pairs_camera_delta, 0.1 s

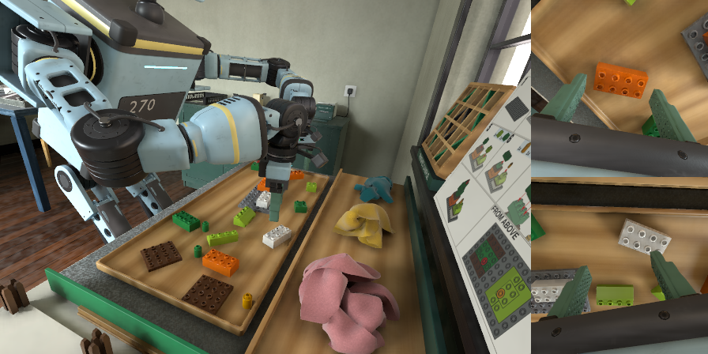R 25 70 614, -7 92 39, -15 38 -91, 72. L 106 -36 936, -7 92 39, -95 6 -32, 77. Base. Camera 373, 7 -92 -39

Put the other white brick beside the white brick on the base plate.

R: position x=+3 y=+6 z=-12 rotation rx=-1.1 ry=+8.1 rz=+3.7 | L: position x=+0 y=+0 z=+0
